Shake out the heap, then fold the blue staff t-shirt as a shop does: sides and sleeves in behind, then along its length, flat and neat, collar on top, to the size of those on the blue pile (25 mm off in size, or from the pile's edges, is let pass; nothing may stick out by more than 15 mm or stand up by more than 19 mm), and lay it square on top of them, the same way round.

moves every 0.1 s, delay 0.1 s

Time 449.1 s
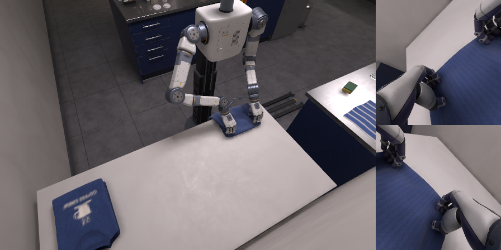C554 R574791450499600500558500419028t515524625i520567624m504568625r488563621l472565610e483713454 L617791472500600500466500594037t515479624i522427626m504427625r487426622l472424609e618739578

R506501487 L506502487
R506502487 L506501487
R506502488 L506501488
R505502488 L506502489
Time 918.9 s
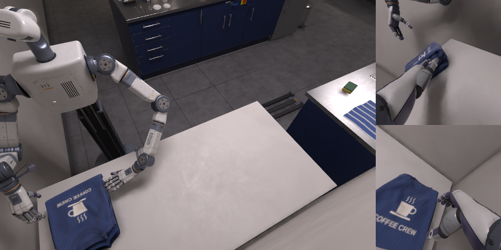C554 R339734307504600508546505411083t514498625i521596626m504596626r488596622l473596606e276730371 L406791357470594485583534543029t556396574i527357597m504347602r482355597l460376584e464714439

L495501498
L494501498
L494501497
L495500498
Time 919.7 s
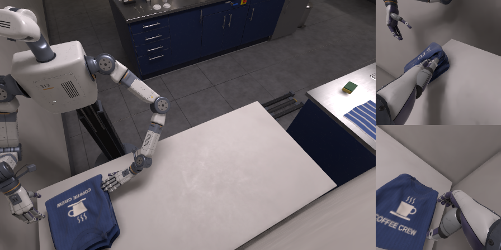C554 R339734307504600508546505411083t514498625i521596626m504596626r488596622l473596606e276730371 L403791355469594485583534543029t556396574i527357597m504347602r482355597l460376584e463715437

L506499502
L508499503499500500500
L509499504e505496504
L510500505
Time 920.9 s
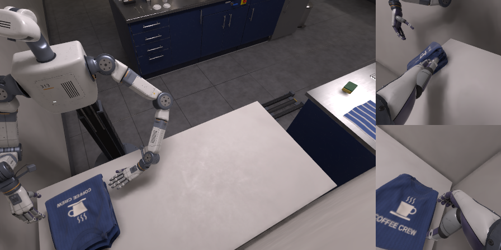C554 R339734307504600508546505411083t514498625i521596626m504596626r488596622l473596606e276730371 L414791360470594484583535543029t556396574i527357597m504347601r482355597l460376584e466713443

hold
hold
L502494501501497499500
L504488502502494498500
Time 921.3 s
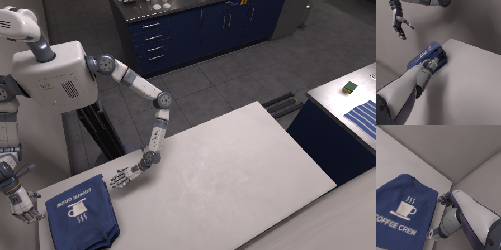C554 R339734307504600508546505411083t514498625i521596626m504596626r488596622l473596606e276730371 L415791361470594484583535543029t556396574i527357597m504347601r482355597l460376584e466713444

L506483503502492497500
L505482503502491497500
L505481503503490497500e516477506
L505480503503489497500e517474503
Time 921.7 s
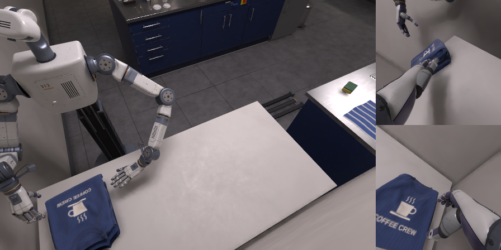C554 R339734307504600508546505411083t514498625i521596626m504596626r488596622l473596606e276730371 L417785362475595484580530552029t556396574i527357597m504347601r482355597l460376584e471707447

L505479502503489496500
L504479502503488496500
L503479502503488497500
L503480502503489497500
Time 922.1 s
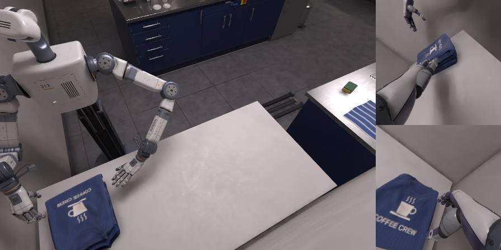C554 R339734307504600508546505411083t514498625i521596626m504596626r488596622l473596606e276731371 L419777363482597484572524566029t556396574i527357597m504347601r482355597l460376584e478696447

L501480502504489497500e507482501
L500480501504488497500
L500480501504486497500
L501479499503485497500
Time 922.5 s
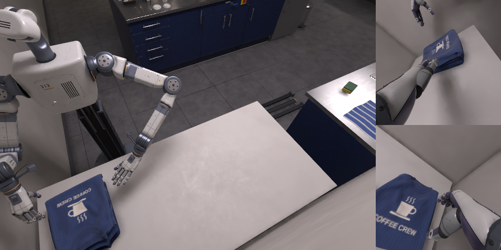C554 R339734307504600508546505411083t514498625i521596626m504596626r488596622l473596606e276730371 L420769364489598487561517577029t556396574i527357597m504347601r482355597l460376584e481688448

L501479498503484498500
L500479497504483500500
L498479496504483501500
L497480495503484501500
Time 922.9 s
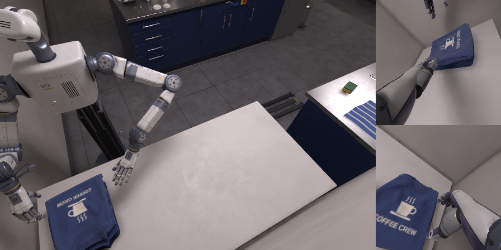C554 R339734307504600508546505411083t514498625i521596626m504596626r488596622l473596606e276731371 L420761363493599490543512589029t556396574i527357597m504347601r482355597l460376584e480691453

L496480494503484501500
L496480493503483501500
L495481492503483501500
L494482491503484500500
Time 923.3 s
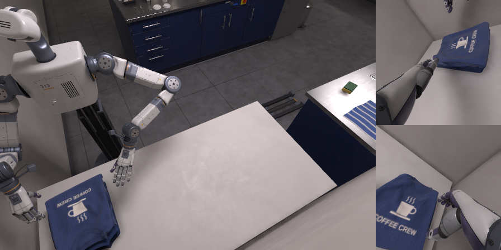C554 R339734307504600508546505411083t514498625i521596626m504596626r488596622l473596606e276731371 L419752361494600493521508597029t556396574i527357597m504347601r482355597l460376584e479694452

L493482490503484500500
L492483489503484501500
L491484489503485501500
L492485489503486500500e491507473
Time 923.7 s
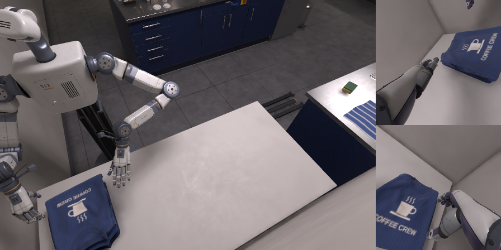C554 R339734307504600508546505411083t514498625i521596626m504596626r488596622l473596606e276730371 L416745357494600496498504600029t556396574i527357597m504347601r482355597l460376584e476698445

L491487488503486500500
L490488488503486501500
L490489488503487501500
L491489488503488500500
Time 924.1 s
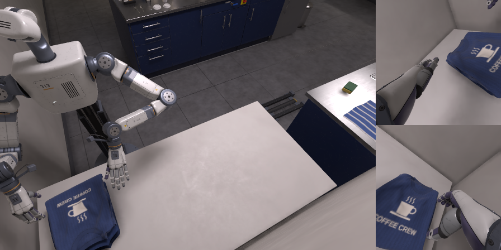C554 R339734307504600508546505411083t514498625i521596626m504596626r488596622l473596606e276731371 L413740353493600498478500598029t556396574i527357597m504347601r482355597l460376584e472702434

L491490488502489500500
L490492489502490500500e487501475
L491493489502490501500e489497476
L492494490502491501500e489497478
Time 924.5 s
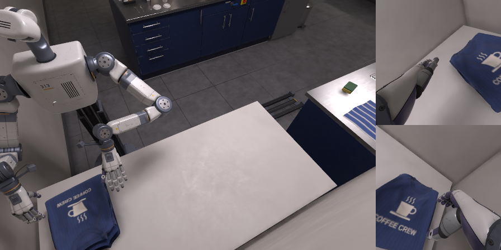C554 R339734307504600508546505411083t514498625i521596626m504596626r488596622l473596606e276731371 L409736348493600500463497593029t556396574i527357597m504347601r482355597l460376584e466704424

L493495492501493500500
hold
hold
hold
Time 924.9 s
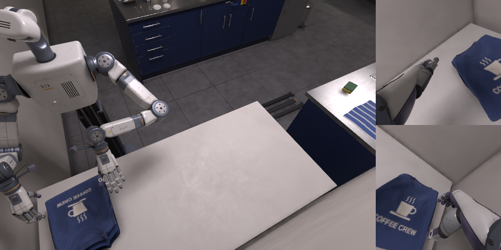C554 R339734307504600508546505411083t514498625i521596626m504596626r488596622l473596606e276731371 L406734345492600501453495588029t556396574i527357597m504347601r482355597l460376584e463703417

Rt503501500i500502499
Rt527517501i501513496m500507500r500502500l499501500
Rt552543490i502526489m500524497r499512498l497505498
Rt553568472i504535481m500539491r497532490l494512493
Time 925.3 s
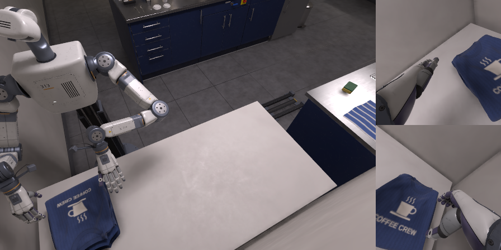C554 R339734307504600508546505411083t523502626i522600624m504598626r488597622l473596606e276731371 L406734345492600501454495588029t556396574i527357597m504347601r482355597l460376584e463703417

Rt523578456i504530480m500540483r496538483l491518487
Rt488565459m500527484r497526485l490523480
Rt479538476i501507493m501511491r498512490l493515485
Rt492511491m501504496r499505495
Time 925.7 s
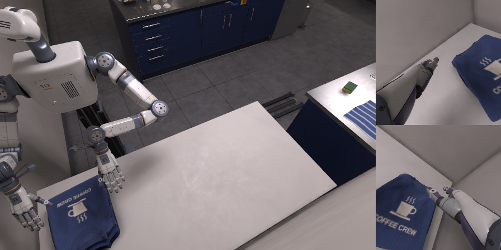C554 R339734307504600508546505411038t571588584i526639602m504645610r484636607l463614595e276731371 L406734345492600501454495588029t556396574i527357597m504347601r482355597l460376584e463703417

Rt500501500i499488507m500495504r500501500l500501498
Rt504497503i498465513m500474512r501485509l501495503
Rt503496504i497451505m500451510r503460513l503478509
Rt501497503i498459496m500449499r503450504l506460506
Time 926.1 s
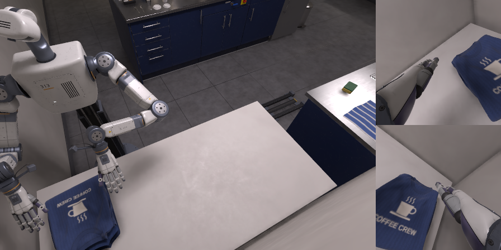C554 R339734307504600508546505411016t563600576i525624610m504638614r483636607l461619591e276731371 L406734345492600501454495588029t556396574i527357597m504347601r482355597l460376584e463703417

Rt498499501i499478494r502458492l506460496
Rt500499501i500492497l503475493
Rt502498500i500496498m500495497
Rt502498501l501497498
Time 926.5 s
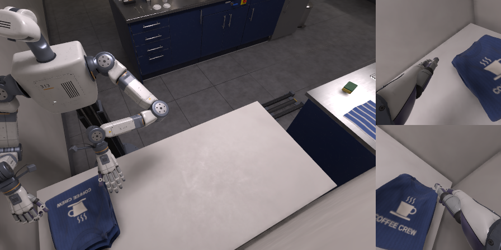C554 R339734307504600508546505411000t562597579i523582606m504587614r487580607l468572593e276731371 L406734345492600501454495588029t556396574i527357597m504347601r482355597l460376584e463703417

R499501500500501500500i500499499
R498502500500503500500m500499499 L499500500501501500500
R497503500500506500500
R497504500501508501500 L499500500500502500500
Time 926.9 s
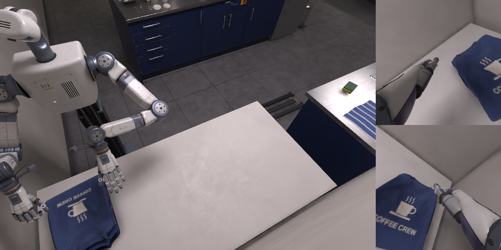C554 R339734307504600508545505411000t564595580i523580605m505584611r487578606l469569591e276731371 L406734345492600502454495589029t556396574i527357597m504347601r482355597l460376584e463703417

R497506500501508501500 L500501500500502501500
R497506500501509501500 L500501500501502501500
R496507500501510501500 L500501500501502500500
R495507499501510501500 L499500500500503500500
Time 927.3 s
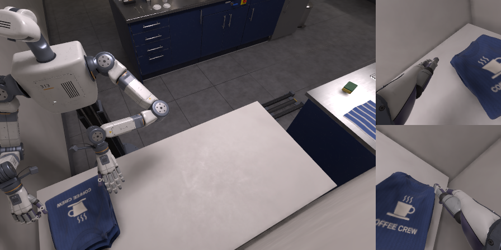C554 R337736307504600509534507406000t564595580i523580605m505584611r487578606l469569591e277732373 L406734345491600503456494590029t556396574i527357597m504347601r482355597l460376584e463703417

R495508499501511501500 L499501500500503500500
R496508499501512501500 L499501500501503500500
R496508499501512501500 L499501501501503500500
R496509499501512501500 L499500500501503500500
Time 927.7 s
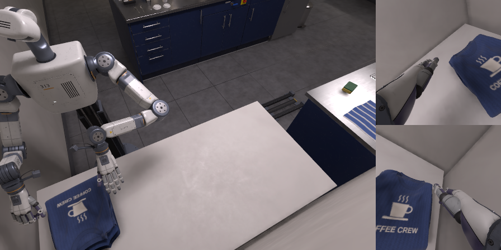C554 R336739307504599509521508403000t564595580i523580605m505584611r487578606l469569591e278733374 L406734345492600503460494591029t556396574i527357597m504347601r482355597l460376584e463703417

R496509499502513501500 L500501500501503501500
R496510499502513502500 L499501500501503501500
R496510499501514502500 L499501501500503500500
R496511499501514502500 L499501500500504500500
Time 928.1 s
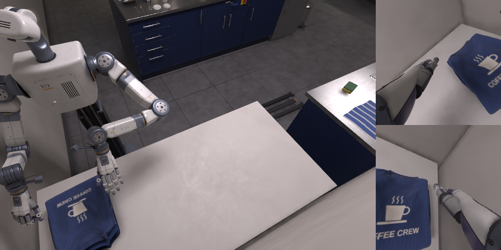C554 R334743306504599511501511401000t564595580i523580605m505584611r487578606l469569591e281735376 L405735345491599506464492593029t556396574i527357597m504347601r482355597l460376584e464702418

R496511499501514501500 L499501500501504500500
R496511498502514501500 L499501500501503500500
R496512498502514501500 L499500500501503501500
R497512498501514502500 L499501500501504501500
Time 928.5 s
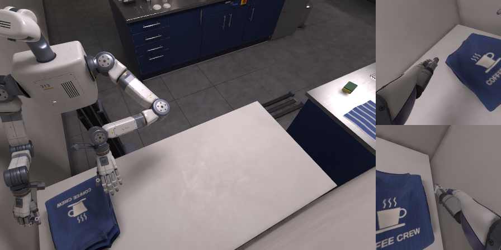C554 R332747306505599512481513403000t564595580i523580605m505584611r487578606l469569591e285736378 L405735345491599507469491595029t556396574i527357597m504347601r482355597l460376584e464702418

R497511499501514502500 L499501500501504500500
R497511499502515501500e508501501 L499501501500504500500
R497511498502514499500 L499500501500503500500
R496511497502514499500 L499501500501503501500
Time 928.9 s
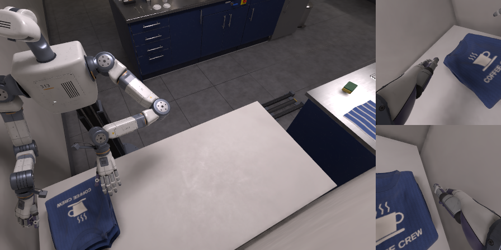C554 R331752305506599513462514409000t564595580i523580605m505584611r487578606l469569591e289737378 L405735345491599508474490596029t556396574i527357597m504347601r482355597l460376584e465702418

R497511497502514499500 L498501500501503501500
R498510496502514498500 L499501500501504500500
R498510496502513498500e508500498 L500501500501504500500
R498510497502513499500e502498495 L500501500501503500500
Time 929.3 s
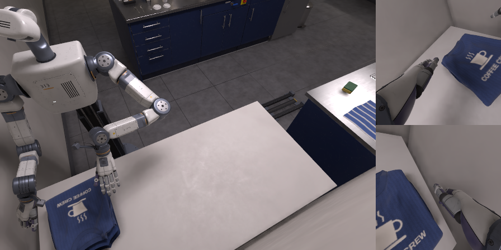C554 R330756304511598515445518418000t564595580i523580605m505584611r487578606l469569591e293737379 L404735345491599510479489597029t556396574i527357597m504347601r482355597l460376584e465701419

R498511497502513499500e499498494 L499500500501503500500
R498512497501513499500e502499496 L498500500500503500500
R499513497501512499500 L499501500500503501500
R500513498502511499500 L500501501501503501500
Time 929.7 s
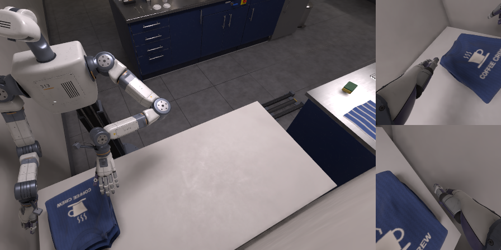C554 R329761302515598515431521430000t564595580i523580605m505584611r487578606l469569591e294737377 L404736345492599511483488598029t556396574i527357597m504347601r482355597l460376584e465701419

R500514499502510498500 L500501501
R500515500501509498500 L499500500500502500500
R499517500501509499500 L499500500500502500500
R499520501501507500500 L499500500501503500500
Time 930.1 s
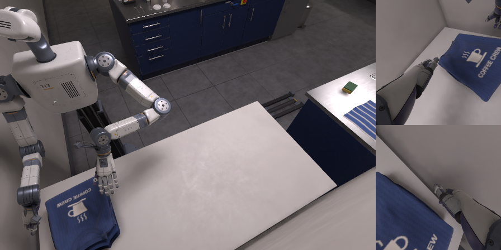C554 R329767302520597514422524442000t564595580i523580605m505584611r487578606l469569591e297737378 L403736346491599512487487598029t556396574i527357597m504347601r482355597l460376584e466701419

R500523501500506499500 L499501500
R501524502500505499500 L499501500500502500500
R501520502500504499500
R501511501 L500500500500501500500
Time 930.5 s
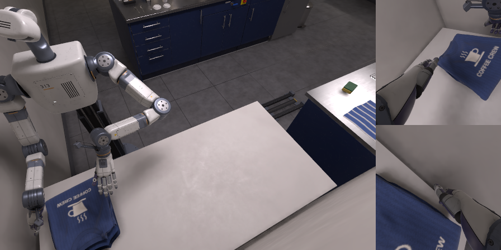C554 R329775302522597513418526449000t564595580i523580605m505584611r487578606l469569591e299738380 L403736346492599513490486598029t556396574i527357597m504347601r482355597l460376584e466701419

R500503500
hold
hold
R501500500
R502501500
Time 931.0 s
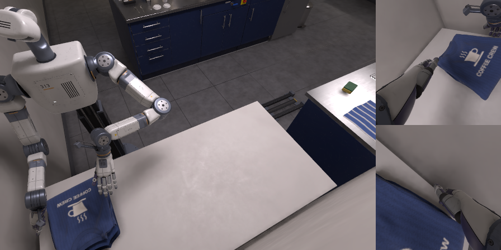C554 R330778302523597513417526451000t564595580i523580605m505584611r487578606l469569591e300739381 L403736346492599513491486599029t556396574i527357597m504347601r482355597l460376584e466701419

R504502501
R505503501501500501500
R506503501
R506502501
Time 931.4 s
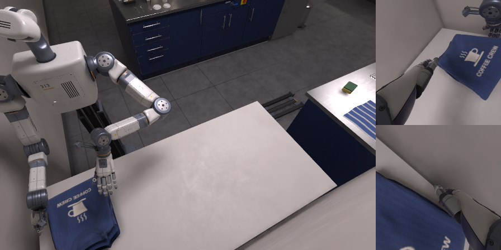C554 R331779303523597513417526451000t564595580i523580605m505584611r487578606l469569591e300739381 L403736346492599513491486599029t556396574i527357597m504347601r482355597l460376584e466701419

R505501502
R505500503
R506500503
R506500503
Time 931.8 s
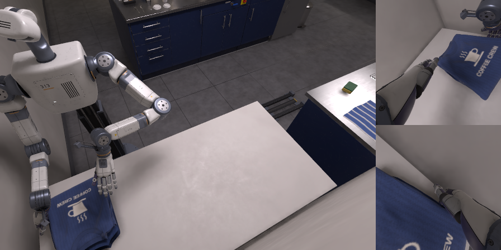C554 R333779304522597514417526451000t564595580i523580605m505584611r487578606l469569591e302738381 L403736346492599513491486599029t556396574i527357597m504347601r482355597l460376584e466701419

R506500503
R505500503
R505500503
R505500503
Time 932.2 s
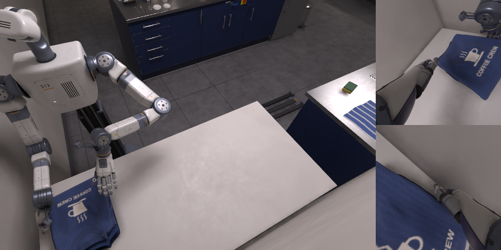C554 R335779305522597514417526451000t564595580i523580605m505584611r487578606l469569591e303739382 L403736346492599513491486599029t556396574i527357597m504347601r482355597l460376584e466701419

R505499503
R505499504
R505499504
R504500503
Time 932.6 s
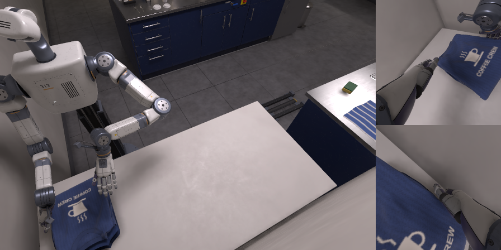C554 R337779306522597514417526451000t564595580i523580605m505584611r487578606l469569591e304739382 L403736346492599513491486599029t556396574i527357597m504347601r482355597l460376584e466701419

hold
hold
hold
R498500499
R495499497
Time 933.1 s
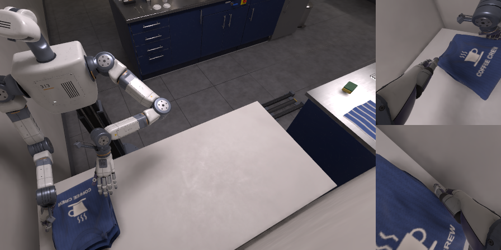C554 R338779307522597514417526451000t564595580i523580605m505584611r487578606l469569591e305739383 L403736346492599513491486599029t556396574i527357597m504347601r482355597l460376584e466701419

R492499496
R490499495
R490500495
R489500495
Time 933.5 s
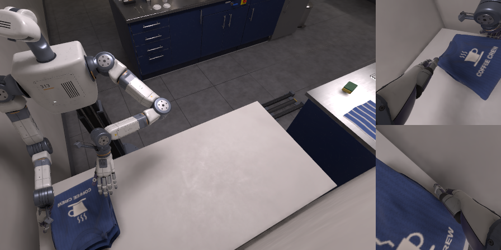C554 R336779306522597514417526451000t564595580i523580605m505584611r487578606l469569591e303739382 L403736346492599513491486599029t556396574i527357597m504347601r482355597l460376584e466701419

R490500495499501499500
R490499495e491499497
R492499496e489498495
R493500496e489498494
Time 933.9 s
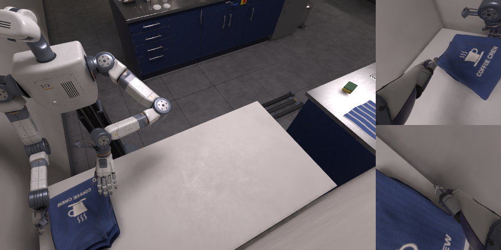C554 R332779304523597513417526451000t564595580i523580605m505584611r487578606l469569591e301739382 L403736346492599513491486599029t556396574i527357597m504347601r482355597l460376584e466701419

hold
R498500499
hold
hold
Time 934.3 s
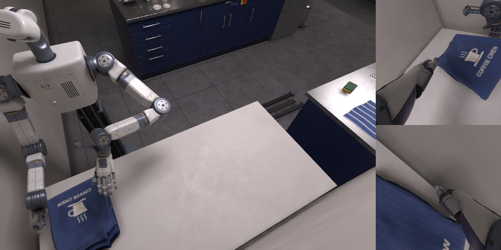C554 R330779302523597513417526451000t564595580i523580605m505584611r487578606l469569591e298738380 L403736346492599513491486599029t556396574i527357597m504347601r482355597l460376584e466701419

hold
R497500505
R495500510e487501505
R492501515e480501507
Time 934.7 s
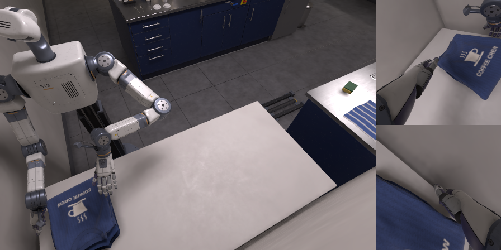C554 R329779303523597513417526451000t564595580i523580605m505584611r487578606l469569591e298738381 L403736346492599513491486599029t556396574i527357597m504347601r482355597l460376584e466701419

R491501517e481502510
R490501519501499500500
R491500519
R492500516
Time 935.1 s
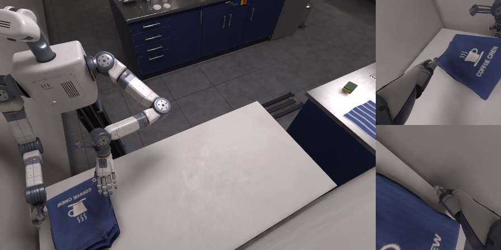C554 R326779309523597513417526451000t564595580i523580605m505584611r487578606l469569591e290739384 L403736346492599513491486599029t556396574i527357597m504347601r482355597l460376584e466700419

R494500513
R496501508
hold
hold
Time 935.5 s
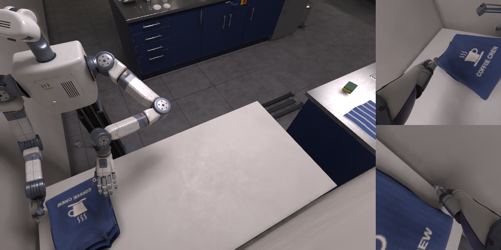C554 R323779315523597513417526451000t564595580i523580605m505584611r487578606l469569591e287740389 L403736346492599513491486599029t556396574i527357597m504347601r482355597l460376584e466700419

hold
R501500500
R502500502
R503500503
R504501504
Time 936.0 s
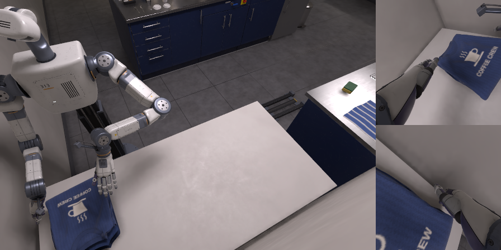C554 R323779315522596514417526451000t564595580i523580605m505584611r487578606l469569591e287741389 L403736346492599513491486599029t556396574i527357597m504347601r482355597l460376584e466700419

R505501504
R506500504500500501500
R505500503
R505500503
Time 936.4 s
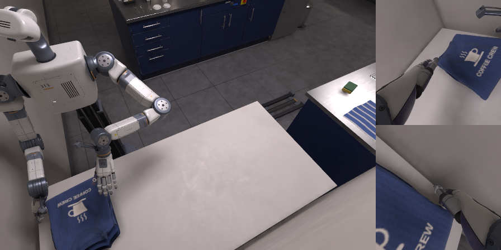C554 R325779317522597514417526451000t564595580i523580605m505584611r487578606l469569591e288741390 L403736346492599513491486599029t556396574i527357597m504347601r482355597l460376584e466700419

R505500503e498500499
R506500503e496499497
R505499503e496499497
R505499503e497499498
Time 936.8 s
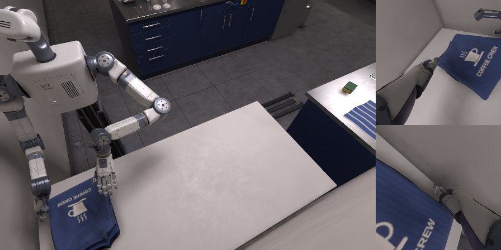C554 R327779318521597513417525451000t564595580i523580605m505584611r487578606l469569591e288741390 L403736346492599513491486599029t556396574i527357597m504347601r482355597l460376584e466701419

R506500503e498499498
R506500503e500500498
R505500503500501500500
R505499503
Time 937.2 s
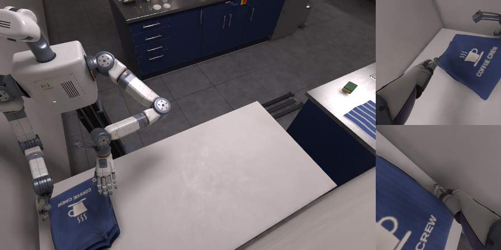C554 R329779319522597513417525451000t564595580i523580605m505584611r487578606l469569591e288741389 L403736346492599513491486599029t556396574i527357597m504347601r482355597l460376584e466701419

R505499502
R504500502
R502500501
hold
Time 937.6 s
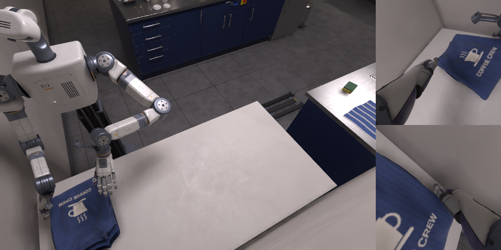C554 R331779320522597513416525451000t564595580i523580605m505584611r487578606l469569591e289741389 L403736346492599513491486599029t556396574i527357597m504347601r482355597l460376584e466701419

hold
R497500498
R494500496
R492500495
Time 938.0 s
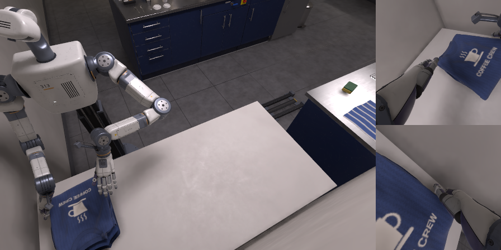C554 R331779320522597513416525451000t564595580i523580605m505584611r487578606l469569591e289741389 L403736346492599513491486599029t556396574i527357597m504347601r482355597l460376584e466701419

R491500494500499499500
R490500493
R488500493
R489500493
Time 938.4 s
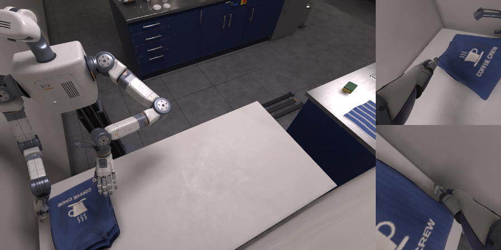C554 R327779317522596513417526451000t564595580i523580605m505584611r487578606l469569591e287740388 L403736346492599513491486599029t556396574i527357597m504347601r482355597l460376584e466701419

R490500494
R492500494
R493500495
R495500497
